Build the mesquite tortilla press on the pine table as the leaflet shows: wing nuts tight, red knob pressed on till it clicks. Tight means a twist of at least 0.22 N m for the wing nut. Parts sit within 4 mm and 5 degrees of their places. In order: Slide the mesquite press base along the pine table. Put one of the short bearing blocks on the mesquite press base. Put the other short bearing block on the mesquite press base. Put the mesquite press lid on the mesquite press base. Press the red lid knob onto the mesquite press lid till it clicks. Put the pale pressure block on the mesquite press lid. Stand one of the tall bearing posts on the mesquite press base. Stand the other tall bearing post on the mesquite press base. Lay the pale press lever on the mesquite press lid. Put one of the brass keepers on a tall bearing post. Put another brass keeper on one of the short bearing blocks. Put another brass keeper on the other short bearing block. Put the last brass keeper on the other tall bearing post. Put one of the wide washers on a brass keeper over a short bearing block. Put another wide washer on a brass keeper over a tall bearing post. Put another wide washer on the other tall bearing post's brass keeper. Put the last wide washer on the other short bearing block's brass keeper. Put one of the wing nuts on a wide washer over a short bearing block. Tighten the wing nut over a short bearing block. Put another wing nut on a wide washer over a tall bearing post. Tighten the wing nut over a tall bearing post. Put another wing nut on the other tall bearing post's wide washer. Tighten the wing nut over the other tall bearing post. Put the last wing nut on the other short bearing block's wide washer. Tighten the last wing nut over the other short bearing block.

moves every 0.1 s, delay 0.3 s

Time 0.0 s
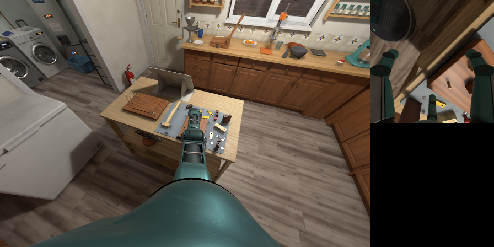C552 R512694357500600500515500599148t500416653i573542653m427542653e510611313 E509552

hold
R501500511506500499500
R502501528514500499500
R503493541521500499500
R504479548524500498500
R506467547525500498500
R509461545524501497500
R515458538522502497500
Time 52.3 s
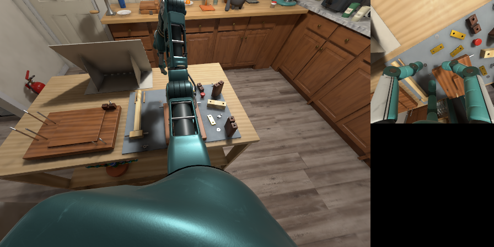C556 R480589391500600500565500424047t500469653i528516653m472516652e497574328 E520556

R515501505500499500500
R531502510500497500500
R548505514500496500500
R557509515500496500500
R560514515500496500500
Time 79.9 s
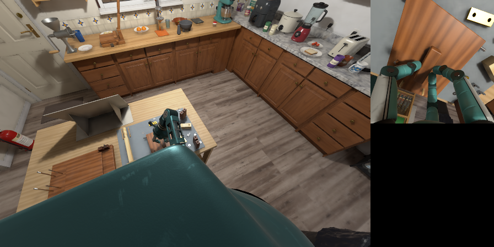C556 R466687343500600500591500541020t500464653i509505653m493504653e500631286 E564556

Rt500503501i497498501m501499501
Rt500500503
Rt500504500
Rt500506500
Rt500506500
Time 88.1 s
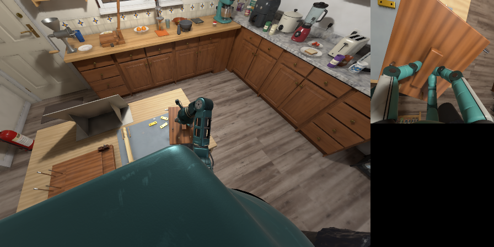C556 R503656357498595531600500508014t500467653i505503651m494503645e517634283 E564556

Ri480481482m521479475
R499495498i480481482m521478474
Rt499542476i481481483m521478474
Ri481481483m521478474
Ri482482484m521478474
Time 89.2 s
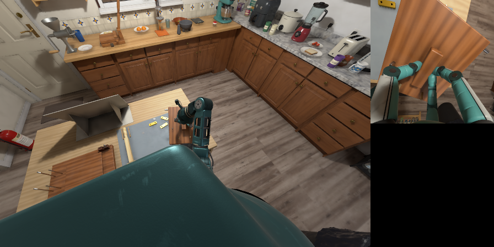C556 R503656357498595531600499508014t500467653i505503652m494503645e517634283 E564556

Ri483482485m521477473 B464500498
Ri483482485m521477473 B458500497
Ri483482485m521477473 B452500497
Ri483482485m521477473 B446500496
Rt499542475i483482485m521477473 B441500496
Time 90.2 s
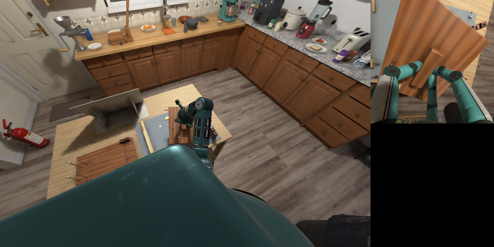C556 R503656357497595531600500508014t500467653i505503652m494503645e517634283 E564556

R500497498t499542475i483482485m521477473 B424500496
Rt499542475i483482485m521477473 B423500498
Rt499542475i483482485m521477473 B424500496
Rt499542475i483482485m521477473 B426501495
Rt499542475i483482485m521477472 B428500495
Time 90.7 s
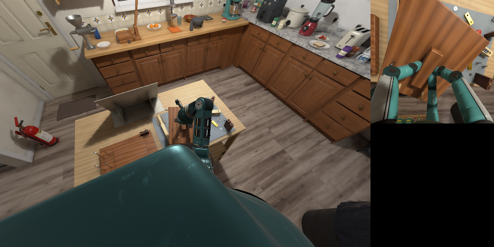C556 R503656357497595531600500508014t500467653i505503652m494503645e517634283 E564556

Rt499542475i483482485m521477472 B430500496
Rt499542475i483482485m521477473 B434500497
Rt499542475i483482485m521477473 B438500496
Rt499542475i483482485m521477472 B443500496
R501496499t499542475i483482485m521477472 B447500496
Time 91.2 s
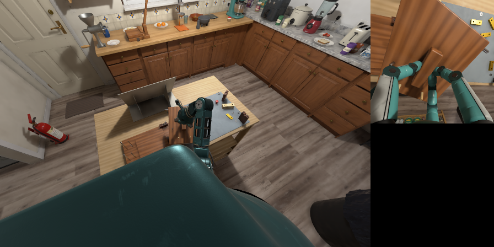C556 R503656357497595531600500508014t500467653i505503652m494503645e518634283 E564556

Rt499542475i483482485m521477472 B453500497
Rt499542475i483482485m521477473 B460500498
Rt499542475i483482485m521477472 B467500498
Rt499542475i484482485m521477472 B474500498
Rt499542475i484482485m521477472 B480500499
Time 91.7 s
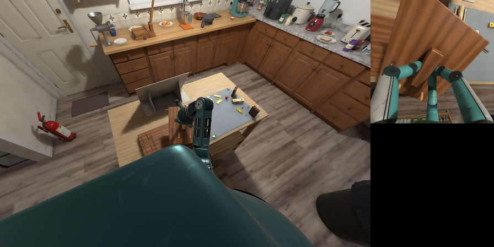C556 R503656357497595531600500508014t500467653i505503652m494503645e518634283 E564556

Rt499542475i484482485m521477472 B488500499
Rt499542475i484482485m521477472
Rt499542475i484482485m521477472
Rt499542475i484482485m521477472
Rt499542475i484482485m521477472
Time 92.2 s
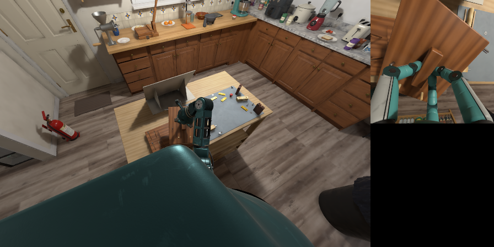C556 R503656357497595531600500508014t500467653i505503652m494503645e518634283 E564556

Rt499542475i484482485m521477472
Rt499542475i484482485m521477472
Rt499542475i484482485m521477472
Rt499542475i484482485m521477472
Rt499542475i484482485m521477472
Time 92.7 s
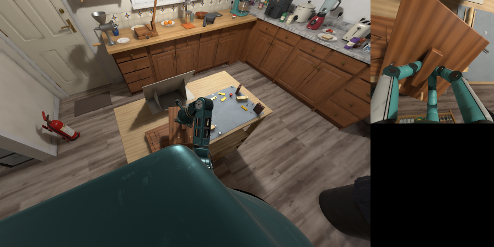C556 R503656357497595531600500508014t500467653i505503652m494503645e517634283 E564556

Rt499542475i484482485m521477472
Rt499542475i484482485m521477472
R496492499499505502500t499542475i484482485m521477472
R491486500497512504500t499542475i484482485m521477472
R486485502494520506500t499542475i484482485m521477473
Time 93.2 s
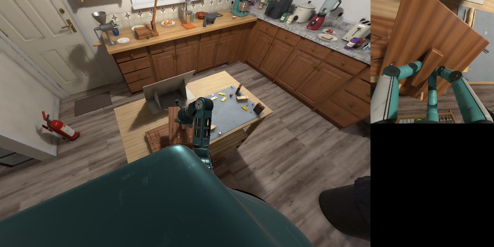C556 R503656357497595531600500508014t500467653i505503652m494503645e517634283 E564556

R483490503492527507500t499542475i484482485m521477472
R482496504492531507500t499542475i484482485m521477473
R483500503492532506500t499542475i484482485m521477473
R486504501492532506500t499542475i484482485m521477473
R488508499492532505500t499542475i484482485m521477472
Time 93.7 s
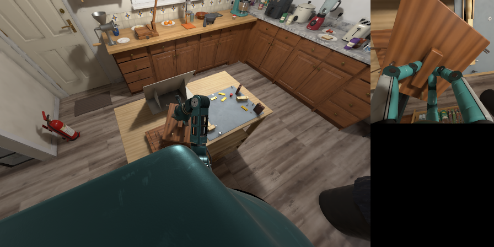C556 R498653358498597523598506482014t500467653i505503652m494503645e515633285 E564556

R490515497492532503500t499542475i484482485m521477472
R492522496492532502500t499542475i484482485m521477472
R494529496493527502500t499542475i484482485m521477473
R496534496496519501500t499542475i484482485m521477472
R498527496498510500500t499542475i484482485m521477472
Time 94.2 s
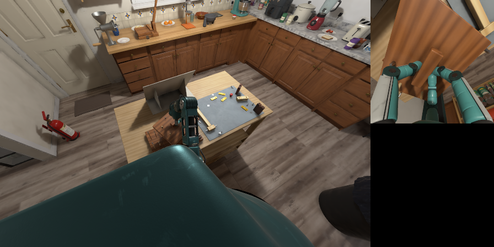C556 R491658358500600508572506430014t500467653i505503652m494503645e509633284 E564556

R500511497500504500500t499542475i484482485m521477472
Rt499542475i484482485m521477472
Rt499542475i484482485m521477472
Rt499542475i484482485m521477472
R500497499t499542475i484482485m521477472
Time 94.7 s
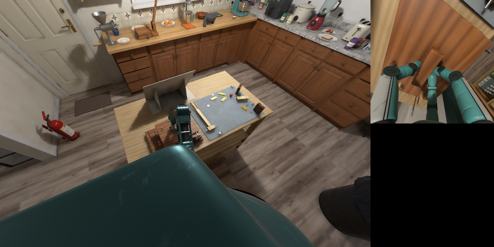C556 R489673357500600500547500412014t500467653i505503652m494503645e507636279 E564556

R500498499t499542475i484482485m521477472
R500505500501499500500t499542475i484482485m521477472
R501511500501498500500t499542475i484482485m521477472
R501515499t499542475i484482485m521477472
R501513499t499542475i484482485m522477472
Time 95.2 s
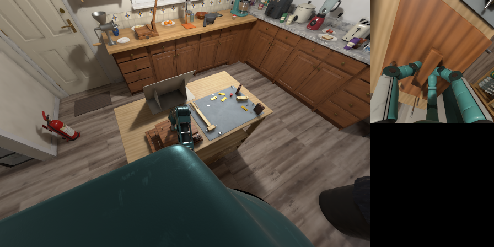C556 R489673357500600500547500412014t500467653i505503651m494503645e507636279 E564556

R500510499t499542475i484482485m521477472
R500506499t499542475i484482485m521477473
R500503499t499542475i484482485m522477472
R500503499t499542475i484482485m522477472
R500505499t499542476i484482486m521477473
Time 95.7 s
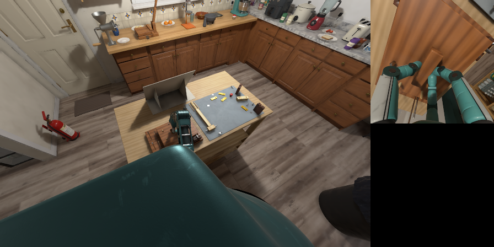C556 R490681357500600500549500413014t500467653i505503651m494503645e508637278 E564556

R500507499t499542476i484482486m521477473
R499507499t499542475i484482485m521477473
R499507499t499542475i484482485m521477473
R499507499498500500500t499542475i484482485m521477473
Rt499542476i484482486m521477474
